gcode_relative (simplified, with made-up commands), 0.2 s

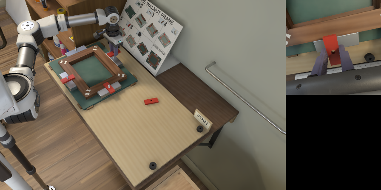R 760 243 102, 0 -1 -100, -6 100 -1, 25. Base. Camera 260 -658 1028, 39 49 -78, 82 -58 5

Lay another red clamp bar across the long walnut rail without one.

G91 G1 X0.9 Y5.0 Z-11.5 A0.1 B0.0 C-0.3 S16.0
